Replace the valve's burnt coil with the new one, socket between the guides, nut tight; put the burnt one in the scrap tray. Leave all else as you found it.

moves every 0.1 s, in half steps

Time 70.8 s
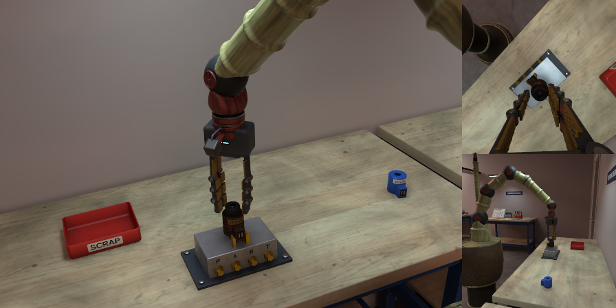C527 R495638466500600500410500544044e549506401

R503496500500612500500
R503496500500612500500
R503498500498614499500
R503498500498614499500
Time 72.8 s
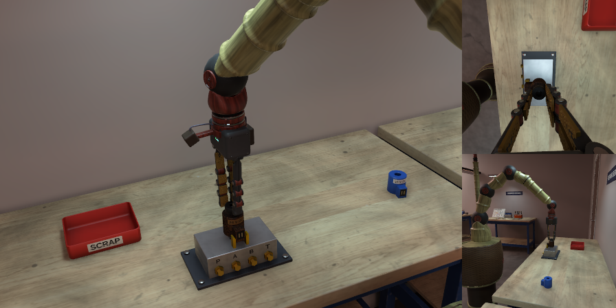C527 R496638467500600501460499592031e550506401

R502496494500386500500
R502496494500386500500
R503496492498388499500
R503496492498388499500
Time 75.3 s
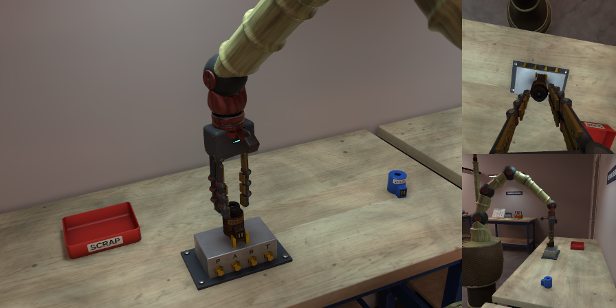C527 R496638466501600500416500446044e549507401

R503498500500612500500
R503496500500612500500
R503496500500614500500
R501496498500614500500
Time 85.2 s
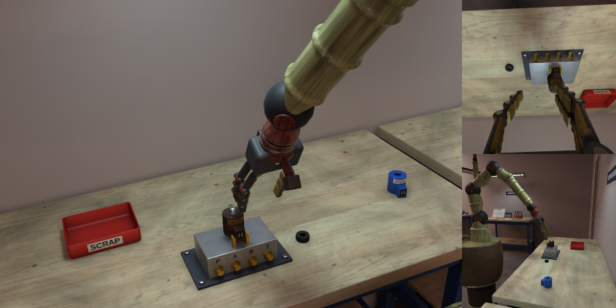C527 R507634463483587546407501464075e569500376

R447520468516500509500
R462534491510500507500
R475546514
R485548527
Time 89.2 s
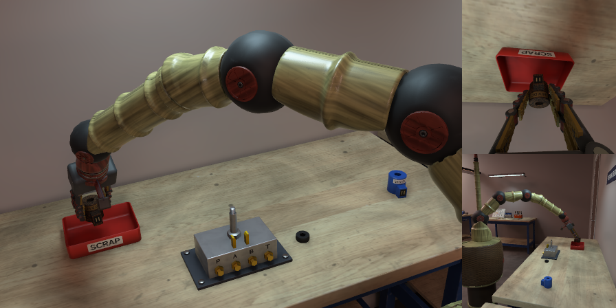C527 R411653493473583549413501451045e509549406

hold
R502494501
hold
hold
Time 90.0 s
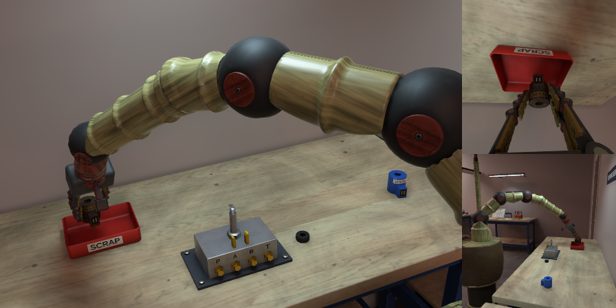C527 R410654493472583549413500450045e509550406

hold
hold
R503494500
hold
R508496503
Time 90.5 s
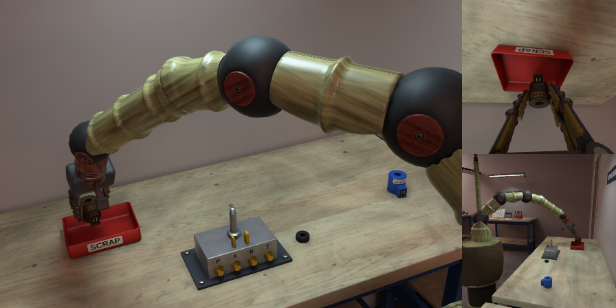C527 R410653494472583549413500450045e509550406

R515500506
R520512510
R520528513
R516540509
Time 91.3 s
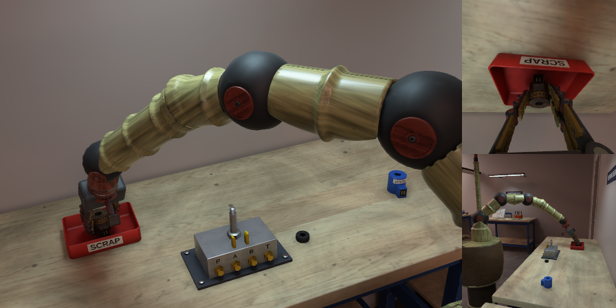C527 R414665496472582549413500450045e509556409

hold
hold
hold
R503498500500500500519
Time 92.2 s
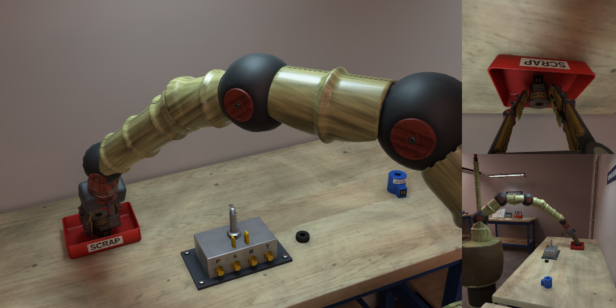C527 R414666496472582549413500450056e509557409

hold
hold
hold
hold
R504486498
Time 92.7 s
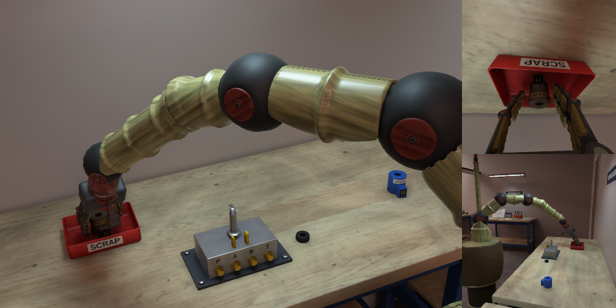C527 R414666496472582549413500450064e509557409

R506472495
R507448490
R512432487500500500511
R524420488
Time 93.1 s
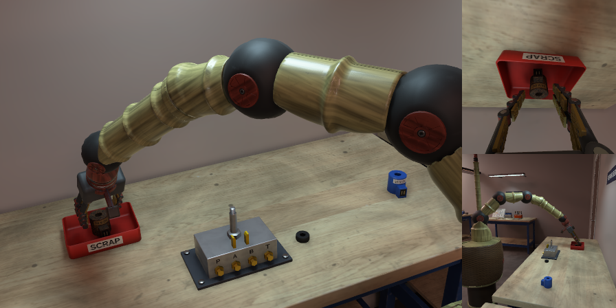C527 R414659495472582549413500450064e511550407

R540426493
R563446502500504500500
R586470509498506499500
R605490516498508499500
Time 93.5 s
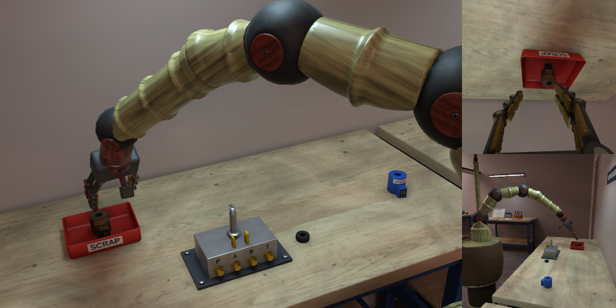C527 R427646494473582550412500452075e520537405

R610494519500508500500
R615498520500508500500
R614496517498508499500
R614496517498508499500
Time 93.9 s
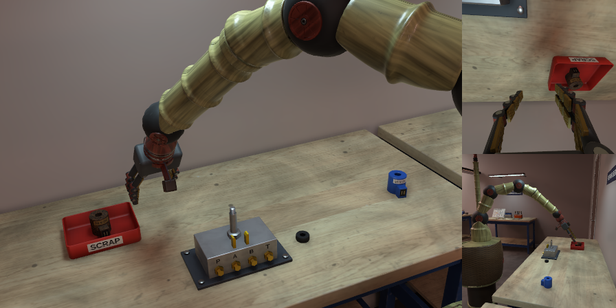C527 R450646498475582551410499457075e532529404

R613496519501506498500
R613498519501506498500
R613498519498508499500
R613498519498508499500
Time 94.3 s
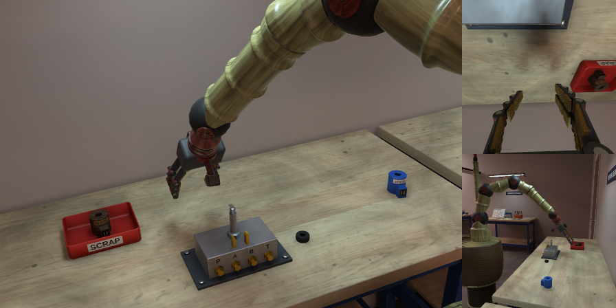C527 R474646502477582552408499461075e544523404

R614500517501508498500
R613498519501508498500
R614498517500508500500
R613498519500508500500
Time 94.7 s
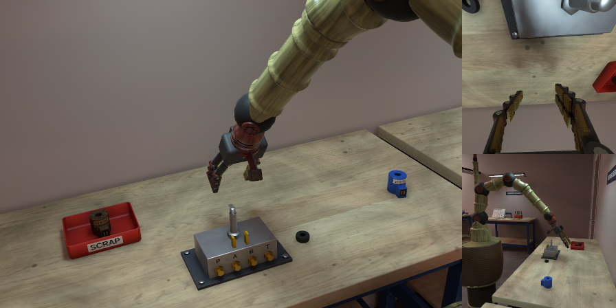C527 R497646505480582553406499465075e555520403

R613500519501508498500
R613500519501508498500
R613502516500508497500
R611500518500506500500
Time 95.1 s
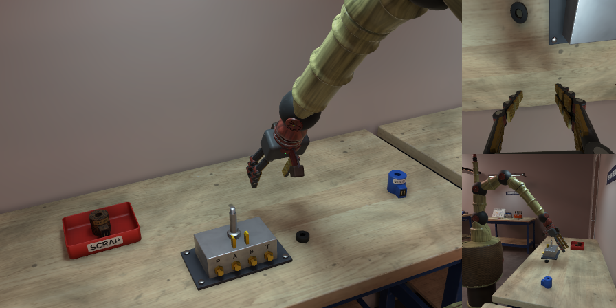C527 R521647509483582554405500470075e565517404

R611500518500506500500
R613502519501508498500
R611500518501508498500
R611498518501508498500
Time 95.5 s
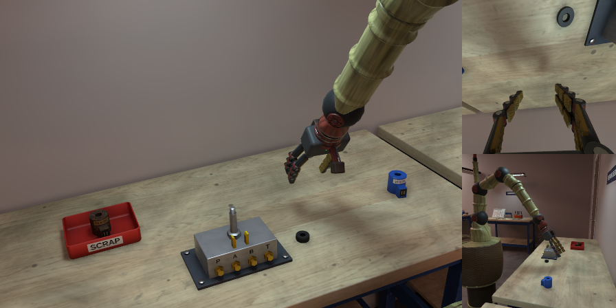C527 R544648513485582555403499474075e574513408

R611498518501508498500
R611500518501508498500
R613502516501508498500
R611504518500508500500
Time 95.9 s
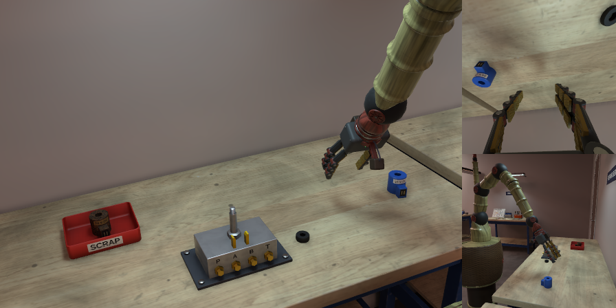C527 R565649516487582556402500479075e583510413

R611506518500508500500e545504530
R611512518501508498500
R606516514501508498500
R593516512501506498500
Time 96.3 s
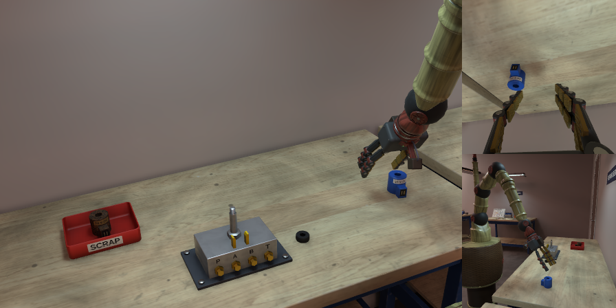C527 R591652520490582557401499484075e594511419

R576514511501506498500
R551510508
R532504504
R514498501503502500500
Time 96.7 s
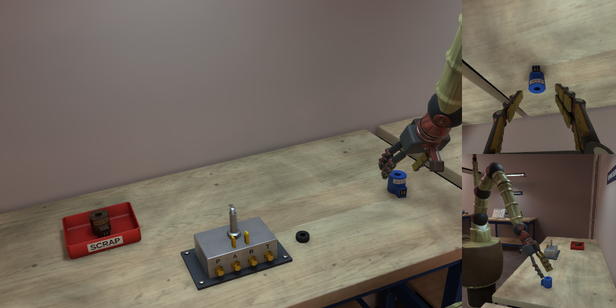C527 R603655522492582557401499487075e600514423

hold
hold
hold
hold
hold
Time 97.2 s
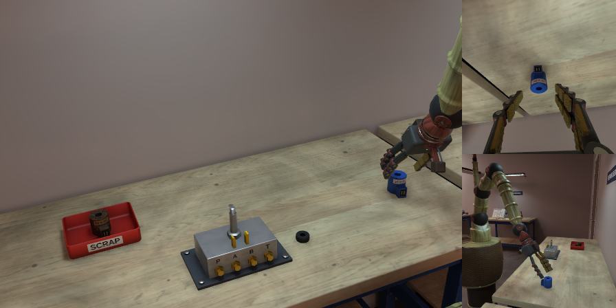C527 R604656522492581558401499487075e600514422

hold
R499496494
R498496493
hold
hold
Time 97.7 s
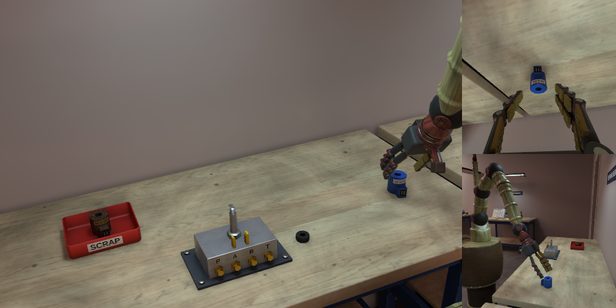C527 R604655522492581558401499487075e600514422

hold
R498504499500500500491
R499512502
R498524509498500499500
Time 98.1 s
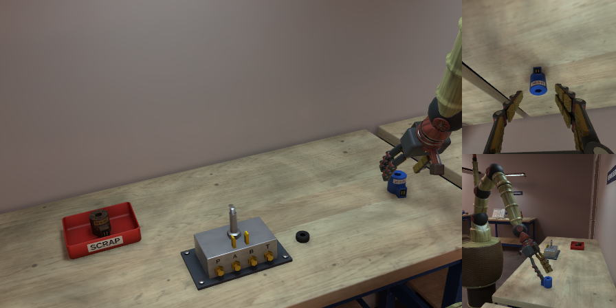C527 R604658523492581558401499487074e600515423

R498532513
R498534513
R500530510501500498466
R500520507
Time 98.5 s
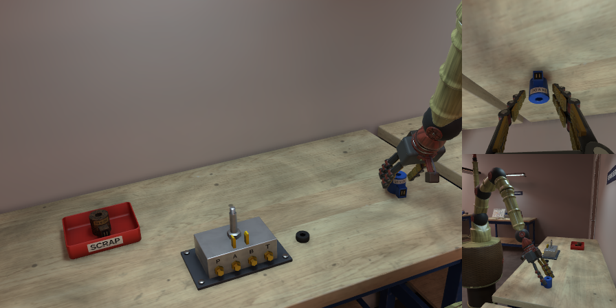C527 R603665526493582557401500487060e600522428

R499514502
R500504500
hold
R500498497
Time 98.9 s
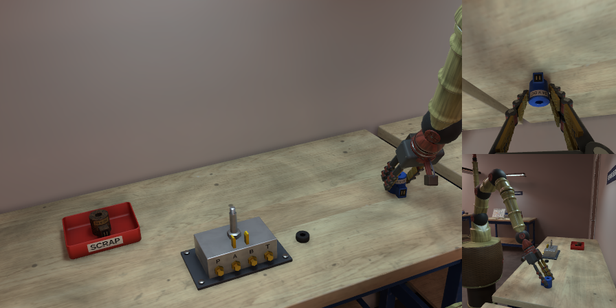C527 R603667526493581558401500487046e600524429

hold
hold
R500488497
R500474497
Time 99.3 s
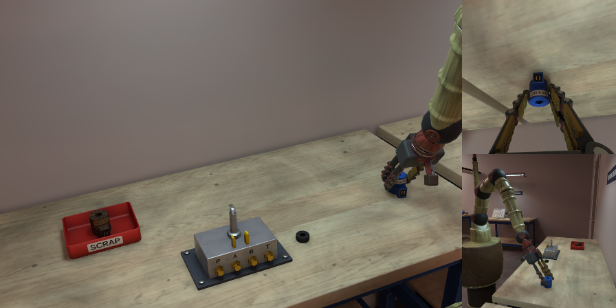C527 R603667526493582557401500487045e600523428

R500448500500498500500
R497428498
R492412494500496500500
R484406488500494500500
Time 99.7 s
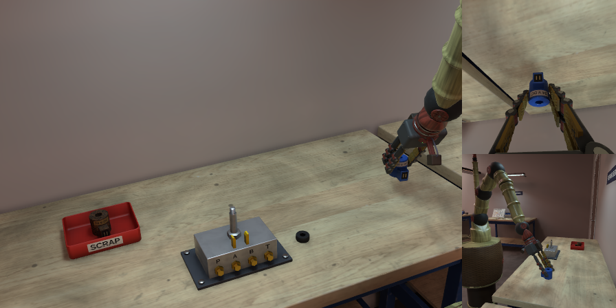C527 R603654526492582557401501486045e599513425

R465418477500494500500
R442440464502494501500
R420460453
R409472445500494500500
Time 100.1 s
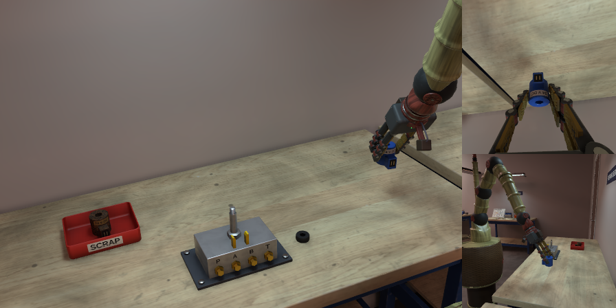C527 R592641520490581557402501482045e594503415

R406478443499494502500
R407480441499494502500
R407480441499494502500
R405480440500494500500
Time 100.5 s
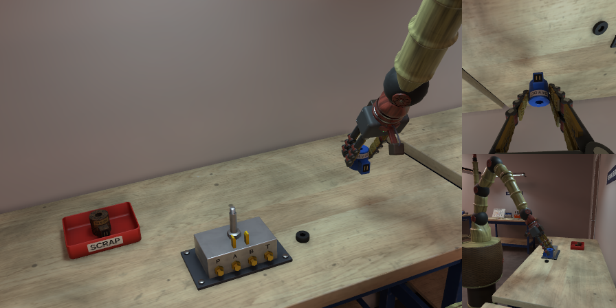C527 R572637509488582556402500479045e586499404

R405480440500494500500
R405480440499494502500
R404478441500492503500
R406480443
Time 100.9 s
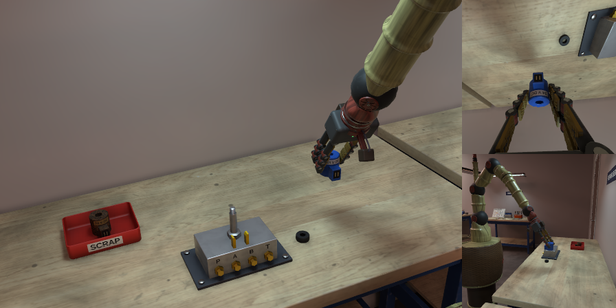C527 R550633496485582556403501474045e580498392

R404478441500494500500
R405478440499494502500e477496468
R406480443499492502500
R406484443499492502500
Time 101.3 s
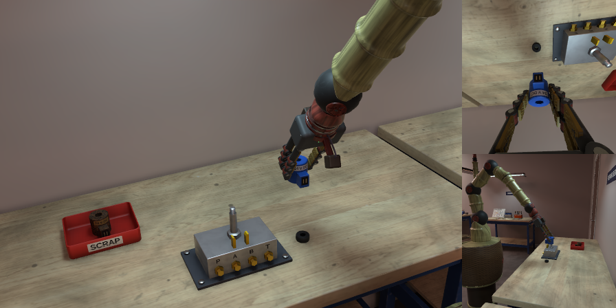C527 R529629484483582555405501470045e576499381

R406486443499494502500
R406490443499494502500
R406496443499494502500
R409502445499494502500
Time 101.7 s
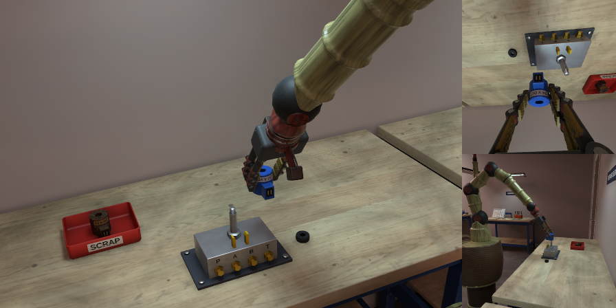C527 R509628473482582555406501467045e572501376

R421504452500494503500
R435506460500494503500
R459504472
R475500484499496502500
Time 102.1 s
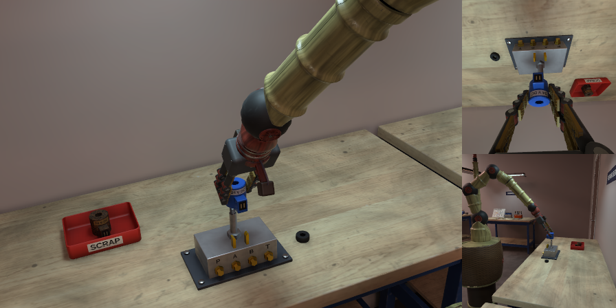C527 R496630465480581554407500464045e568504374

R492498491
hold
hold
hold
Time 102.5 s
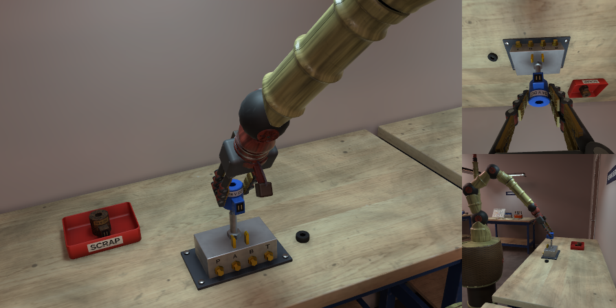C527 R496630465479582554407500463045e567504374

hold
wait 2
R505496504
hold
hold
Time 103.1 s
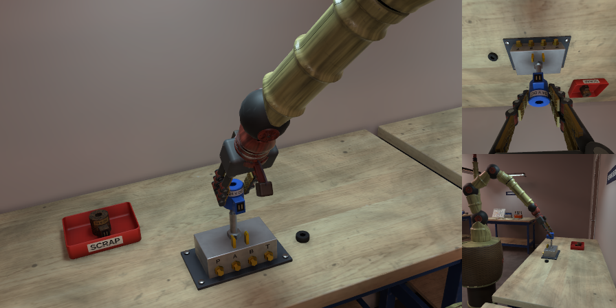C527 R496630465479582554407500463045e567504374

R504496498
hold
R503496500
R502498501
R500500503
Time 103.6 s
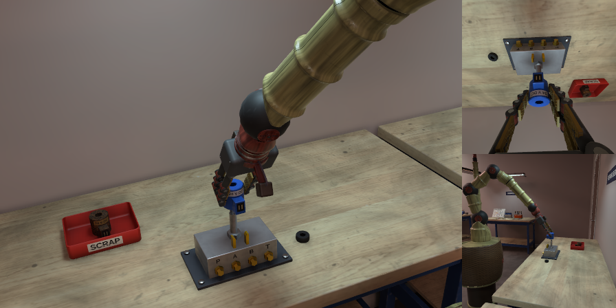C527 R496630465479582554407500463045e567504374

R500500503
R500500503
R502502501
R503506500
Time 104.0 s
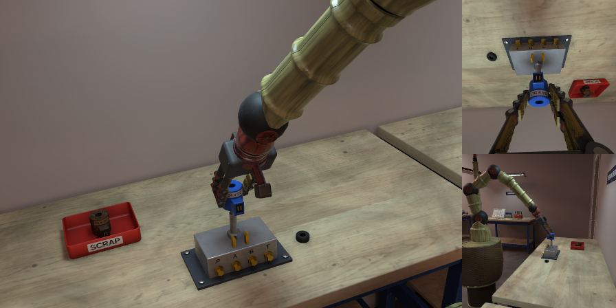C527 R495632466479582554407500464045e566505375

R503506500e488506509
R503506500e488506509
R503506500e488506509
R504508498
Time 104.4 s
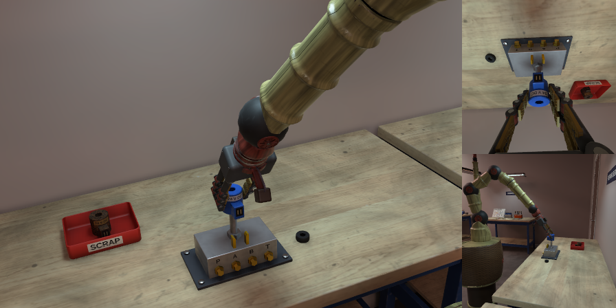C527 R495634466479582554407500463045e565506376

R504506498
R504506498
R503506500
R503506500
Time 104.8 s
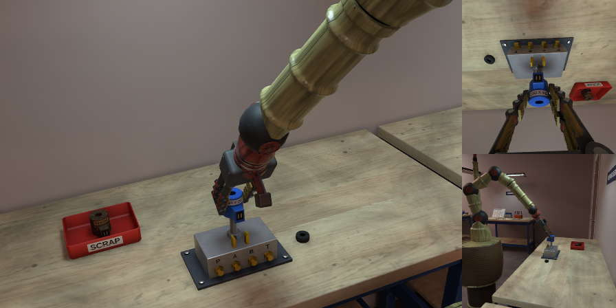C527 R495636466479582554407500463045e565508377

R504508501
R504510501
R504508501
R503508500
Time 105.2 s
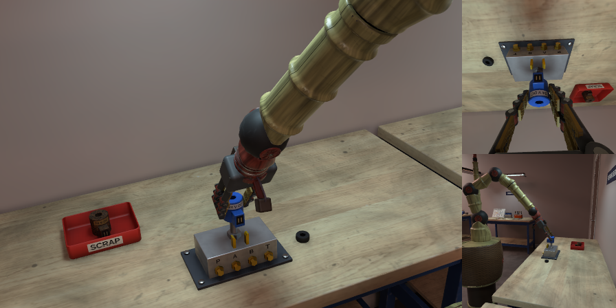C527 R495639466479582553407500463045e564509377

R504506501
R504506501
R504508501
R504508501
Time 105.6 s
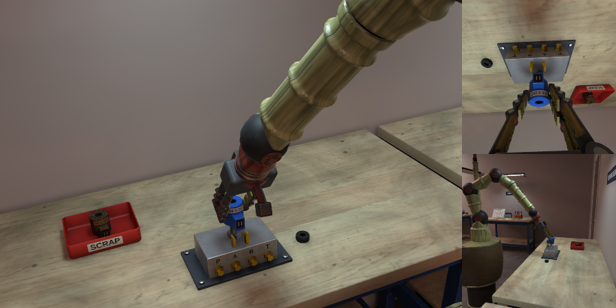C527 R495641466479582554407500463045e564511378

R504508501
R504508501
R504506501
R504506501
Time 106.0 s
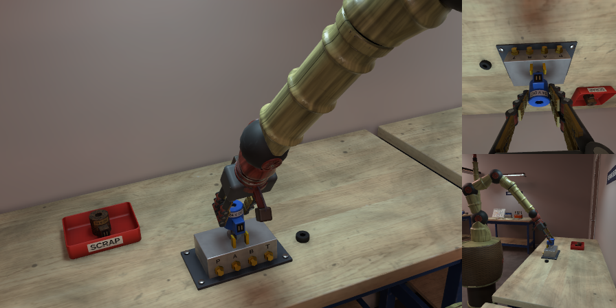C527 R495644466479582554407500463045e563513378

R504508501
R504508501
R504508501
R504508501
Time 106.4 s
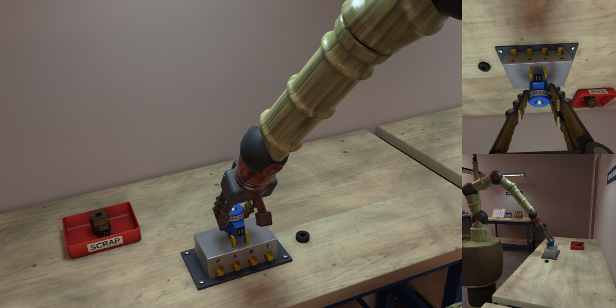C527 R495646466479582554407500463045e563515378

R504508501
R504506501
R504504501
hold
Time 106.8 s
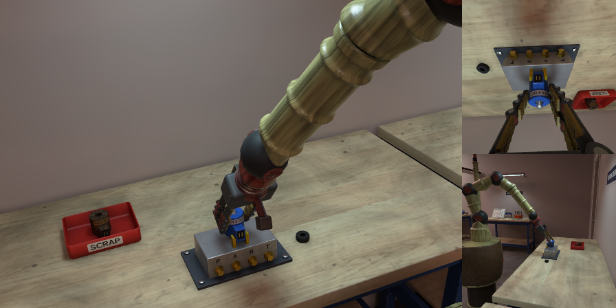C527 R495648466479582554407500463045e563517378

hold
R503496500500500500500
hold
hold
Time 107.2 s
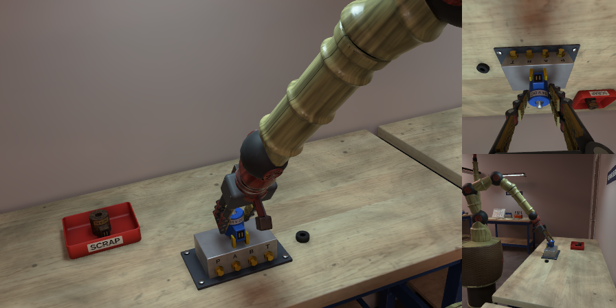C527 R495648466479582554407500463045e563517378

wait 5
R503496500500500500519
hold
hold
hold
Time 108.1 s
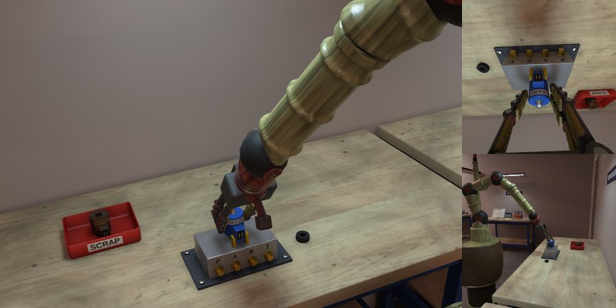C527 R495648466479581554407500463056e563517378

hold
hold
hold
hold
R505492496
